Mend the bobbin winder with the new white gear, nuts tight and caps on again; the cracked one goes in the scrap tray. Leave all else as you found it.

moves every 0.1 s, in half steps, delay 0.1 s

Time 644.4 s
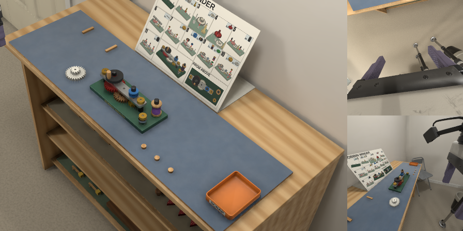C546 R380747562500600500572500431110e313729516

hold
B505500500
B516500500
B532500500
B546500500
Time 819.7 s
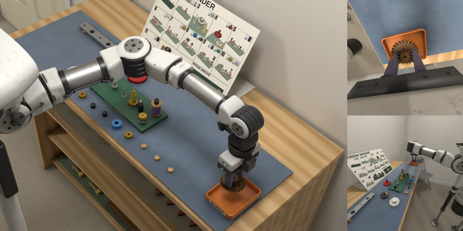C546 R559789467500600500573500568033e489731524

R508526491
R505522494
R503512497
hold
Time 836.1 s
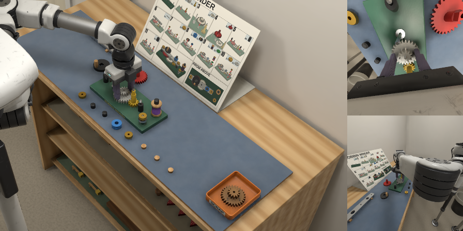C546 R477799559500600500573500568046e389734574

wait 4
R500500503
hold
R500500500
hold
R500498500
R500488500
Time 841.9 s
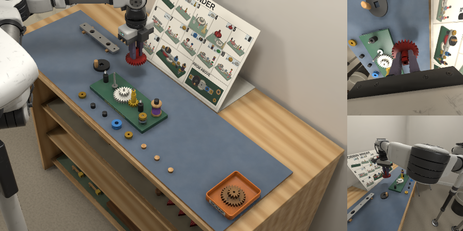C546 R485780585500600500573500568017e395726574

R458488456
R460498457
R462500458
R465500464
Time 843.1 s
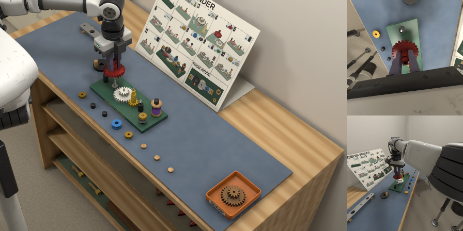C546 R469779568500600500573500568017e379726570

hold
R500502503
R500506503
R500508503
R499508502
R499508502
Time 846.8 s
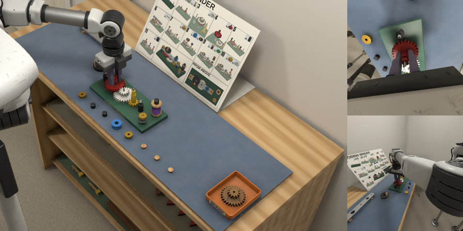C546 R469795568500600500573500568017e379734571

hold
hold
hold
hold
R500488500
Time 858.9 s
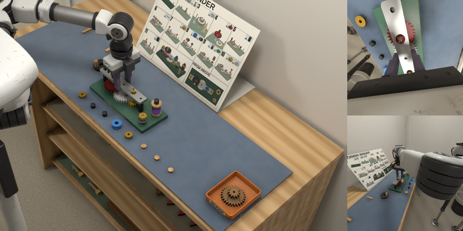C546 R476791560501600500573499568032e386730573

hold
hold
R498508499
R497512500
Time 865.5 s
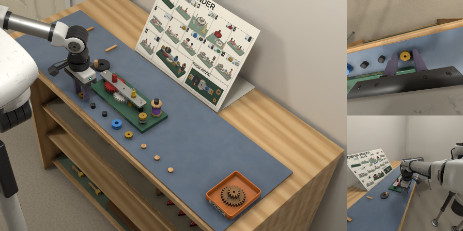C546 R443805561500600500432500573033e355724557

hold
R500500500500500500495
hold
R500500500500500500495
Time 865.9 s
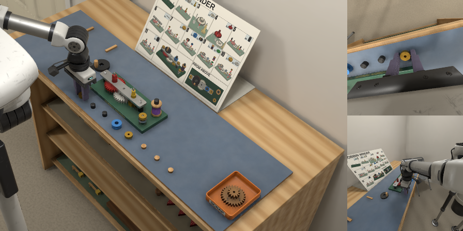C546 R443805561500600500432500573028e355724557

hold
R500500500500500500495
hold
R500500500500500500495
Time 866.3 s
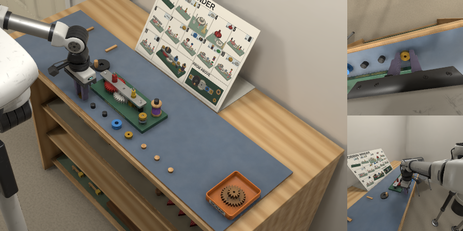C546 R443805561500600500432500573022e355724557

R500500500500500500504
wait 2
R499490502
R499478502500498500500e495496493
R499466502500494500500
R499462502500484500500
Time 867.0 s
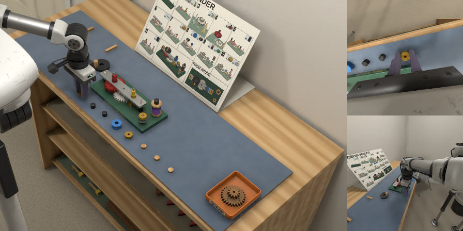C546 R443802561500600500431500572022e355724556

R499458502500464500500
R500456500500446500500
R502458501500436500500
R503462503500434500500e500488497
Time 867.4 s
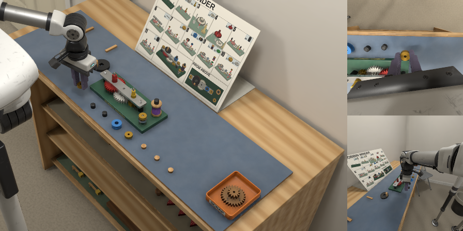C546 R442793561500600500413500549022e354718553

R505466504500434500500e499508504
R506468505500434500500
R511472506500434500500e511482499
R514472509500434500500e511502509
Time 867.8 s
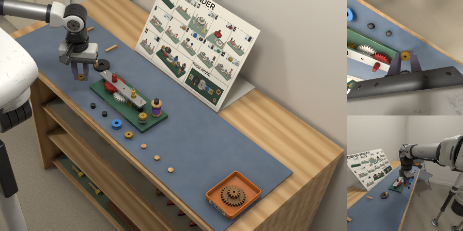C546 R444786562500600500400500502022e354716553

R517476514500434500500
R520482519500436500500e521494512
R522488520500436500500e520512519
R523490519500434500500e520512519
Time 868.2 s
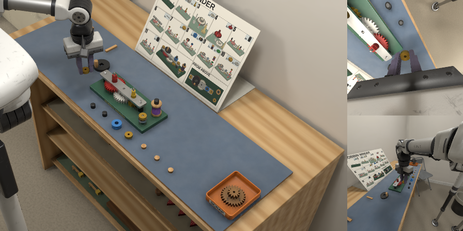C546 R447781565500600500411500455022e357715555

R526494521500434500500
R529496524500434500500
R531498525500436500500
R533500526500440500500
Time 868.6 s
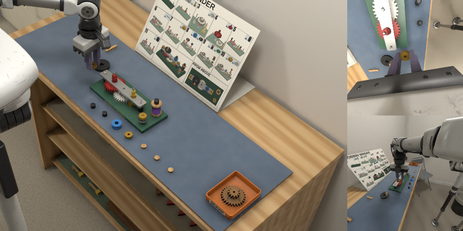C546 R453780570500600500442500418022e363714558

R530500527500452500500
R525500523501466498500
R520504516501482498500
R516510513
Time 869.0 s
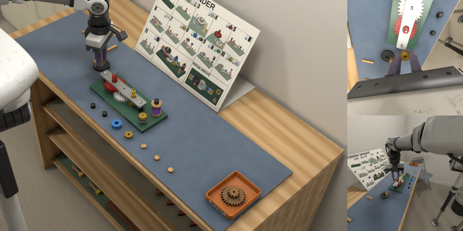C546 R459780575500600500471500404022e370710561

R511514509
R505514504
R500508500
hold
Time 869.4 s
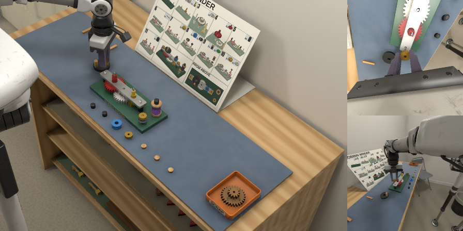C546 R461783577500600500472500404022e373711562

R500500500
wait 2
R501504498
R503510500
R503516500
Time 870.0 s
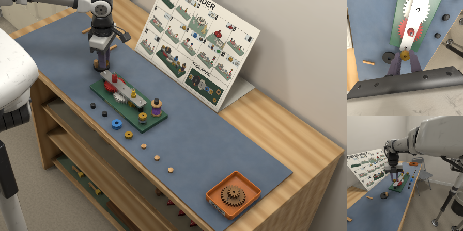C546 R461783577500600500471500404022e372712562

R500518500
R498516499
R499514502
R500512500
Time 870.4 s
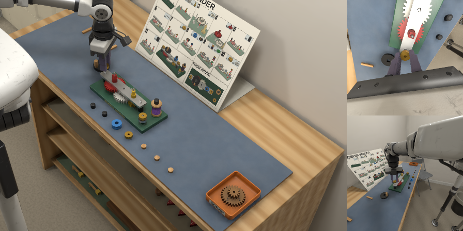C546 R461787577500600500471500404022e373713563

R500510500e501512506
R500506500
hold
hold
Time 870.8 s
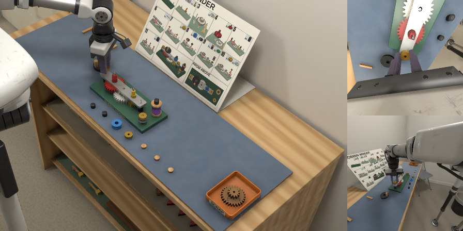C546 R461789577500600500471500404022e373715564

R500500500
hold
R500504500
R498506499
R500506497
R501506498
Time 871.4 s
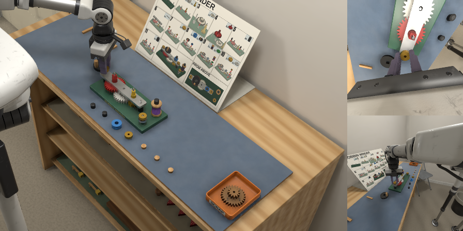C546 R461790577500600500471500404022e373715564

R503506500
R500506500
R500506500
R500506500
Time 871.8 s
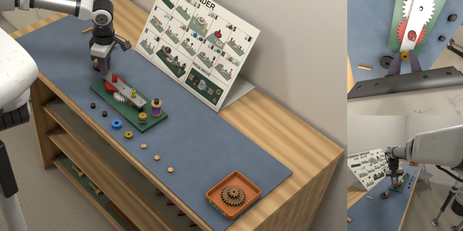C546 R461791577500600500471500404022e373716564

hold
hold
R500504500500514500500
R500504500500528500500
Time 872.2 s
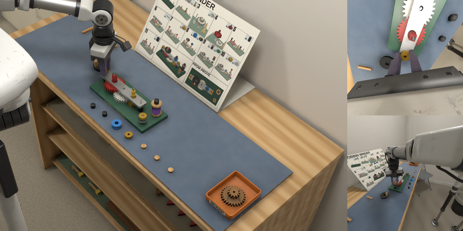C546 R461791577500600500470500404022e373716565

R500504500500540500500
R500504500500548500500
R500504500500560500500
R500504500500568500500
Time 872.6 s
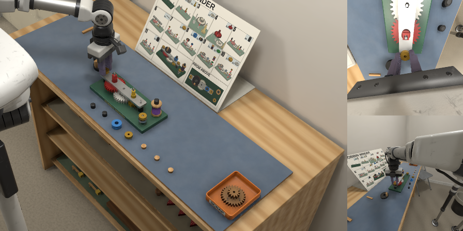C546 R461791577500600500443500418022e373718565

R500504500500578500500
R500504500500586500500
R502504501500592500500e498528506
R502504501500594500500
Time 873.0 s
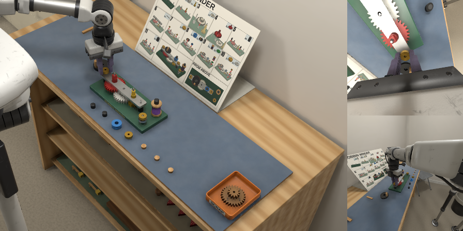C546 R461791576500600500407500463022e372721566

R502504501500594500500
R500504500500596500500
R500504500500596500500
R502504501500596500500
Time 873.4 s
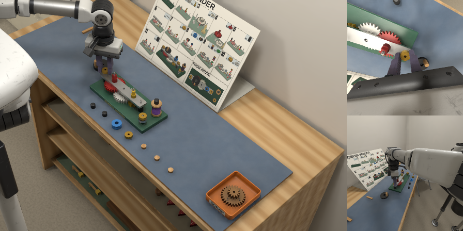C546 R461791576500600500405500531022e371726567

R502504501500594500500
R502504501500594500500
R502504501500596500500
R502502501500596500500
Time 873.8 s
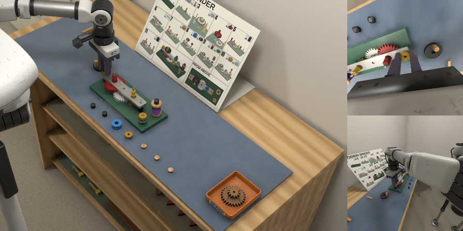C546 R461791577500600500447500584022e371729567

R502502501500596500500
R502504501500596500500e502524504
R502504501500596500500
R503504500500596500500
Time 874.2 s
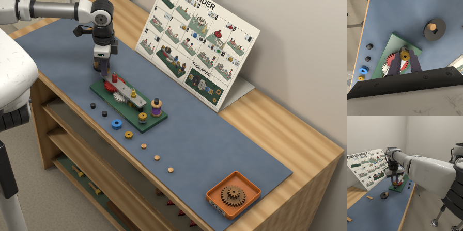C546 R461791577500600500513500599022e371732568

R503504500500596500500
R503504500500594500500
R501504498500594500500
R501504498500596500500
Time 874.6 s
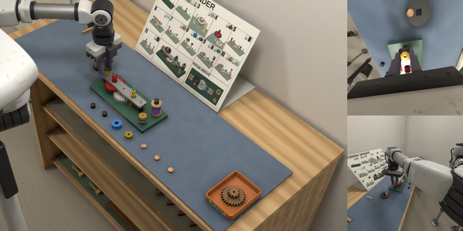C546 R461791577500600500573500568022e371735568

R501502498500596500500
R501502496500596500500
R501504496500596500500
R500504497500596500500
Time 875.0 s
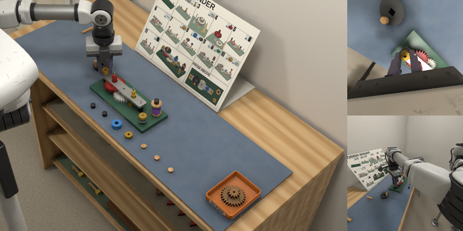C546 R461791577500600501600500505022e371737568

R500504497499594502500
R500504497499592502500
R500504497499586502500
R498504499499580502500
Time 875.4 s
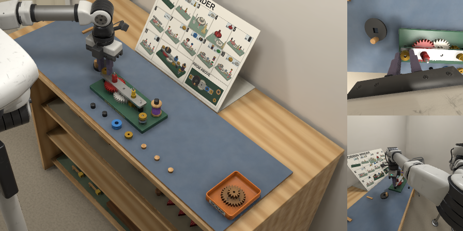C546 R461791577500600501581500442022e371739569

R497504497499570502500
R497504497500560500500
R497504497499550502500e502514501
R497504497499540502500
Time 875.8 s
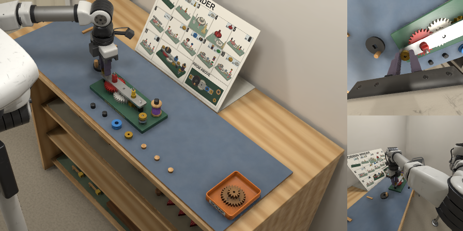C546 R461791577501600500545500411022e371740569

R497504497499524502500
hold
hold
R496504499499502502515
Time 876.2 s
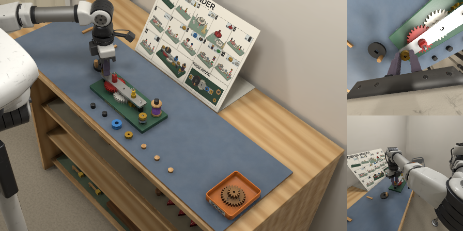C546 R461791577501600500532500405022e371742569

R496504499499500502513
hold
hold
hold
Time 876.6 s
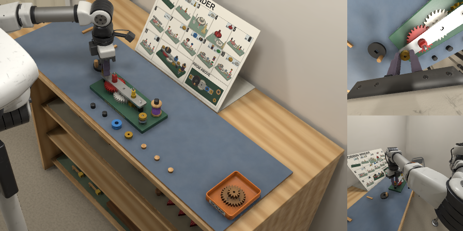C546 R461792577500600500532500405031e371742569

hold
R500500500500496500500
R501500498500478500500
R501500498500454500500
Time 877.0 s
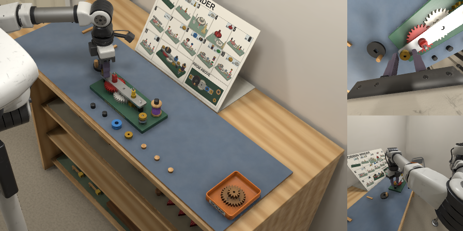C546 R461792577500600500535500406035e371742569

R500500500500434500500
R499500502500420500500
R500500500500408500500
R503500500500400500500
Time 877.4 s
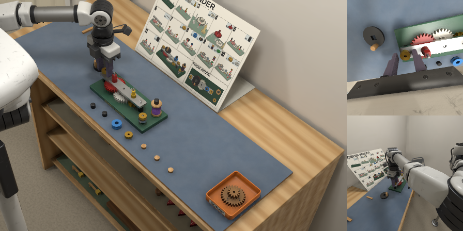C546 R461792577500600500576500435035e371741568

R503500500500394500500
R500500500500394500500
R499500502500394500500
R499500502500394500500e498496499
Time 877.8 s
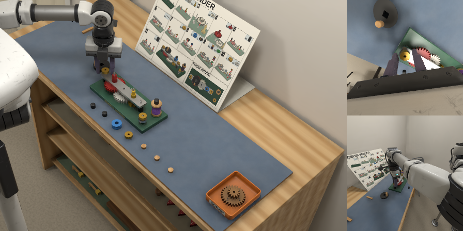C546 R461792577500600500600500507035e371738568

R500500500500392500500
R500498500500392500500
R499498502500394500500
R499500502500394500500
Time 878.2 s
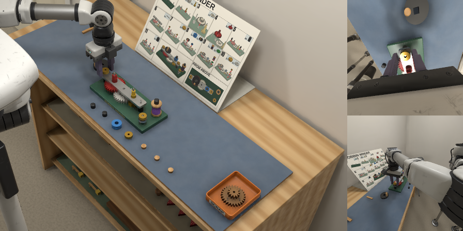C546 R461792577500600500565500576035e371736568

R500500500500394500500
R500500500501394498500
R500500500500394500500e498492499
R500500500500392500500
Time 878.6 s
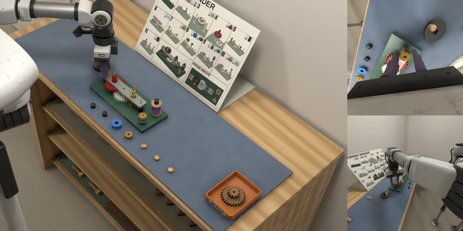C546 R461792577500600500493500600035e371732568

R501502498500392500500
R498500499500394500500
R500498500500394500500
R500500500500394500500
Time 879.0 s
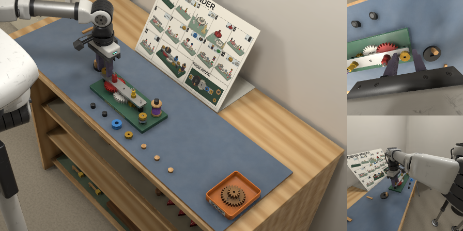C546 R461792577500600500425500566035e371729567

R500500500500394500500
R500500500500394500500e501484498
R500500500500394500500
R500502500500394500500
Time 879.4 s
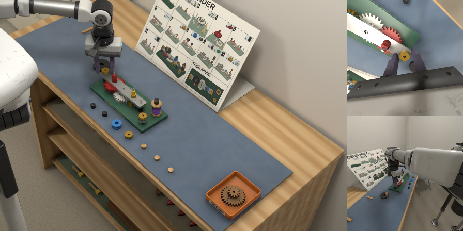C546 R461792577500600500400500493035e371725566

R500500500500396500500
R500498500500400500500
R500498500500410500500
R502500501500420500500
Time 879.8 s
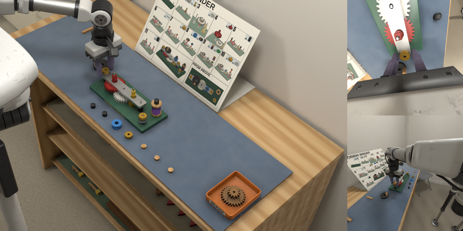C546 R461792577500600500432500427035e372720565

R503500500500434500500e505490497
R500500500500448500500
R500500500500470500500
hold
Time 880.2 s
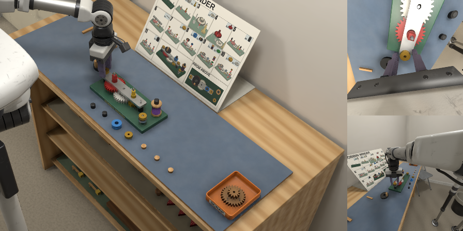C546 R461792577500600500470500405035e373717565

hold
R500500500500500500465
hold
hold
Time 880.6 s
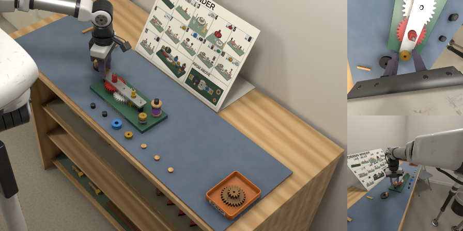C546 R461792577500600500472500404034e373717565

hold
hold
hold
R500500500500514500500
R500500500500530500500
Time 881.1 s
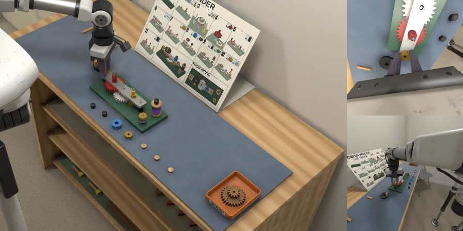C546 R461792577500600500471500404023e373717565

R500500500500540500500
R500500500500548500500
R500500500500558500500
R500500500500568500500
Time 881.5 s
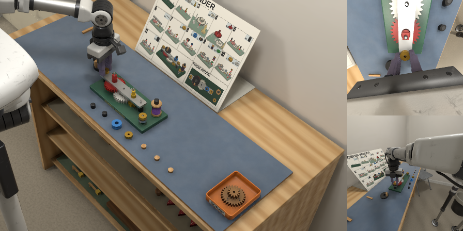C546 R461792577500600500442500419023e372719565

R500500500500576500500
R498500499500584500500
R497500500500590500500e495526506
R497500500500594500500
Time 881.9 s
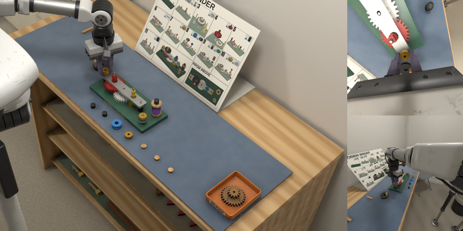C546 R461792577500600500407500464023e372722566

R497500500500594500500
R498500499500594500500
R498500499500594500500
R498500499500594500500
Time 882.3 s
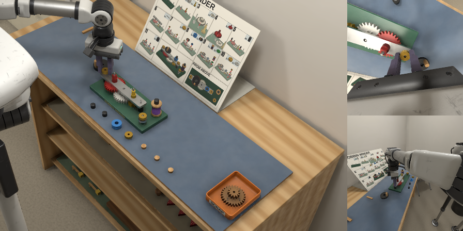C546 R461792577500600500405500532023e371726567

R498500499500594500500
R498500499500594500500
R497500500500594500500e499522502
R497500500500594500500
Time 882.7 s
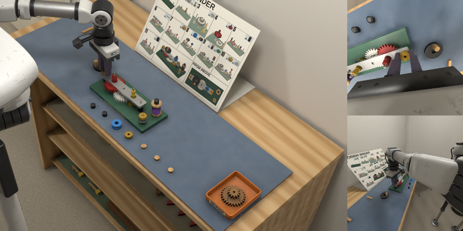C546 R461792577500600500447500585023e371730567

R497500500500594500500
R498500499500594500500
R498500499500594500500
R497500500500594500500
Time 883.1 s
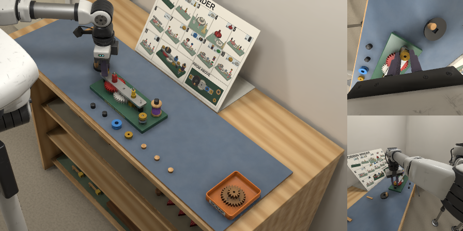C546 R461792577500600500514500599023e371733568

R497500500500594500500
R497500500502594501500
R497500500502594501500
R498500499499594502500
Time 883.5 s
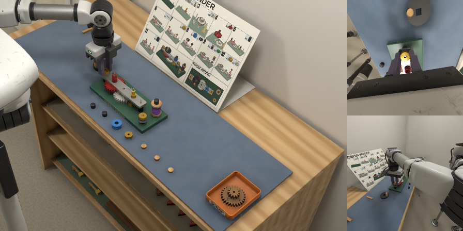C546 R461792577501600500574499567022e371736568

R498500499499594502500
R500500497500594500500
R500500497500594500500
R498500499500594500500
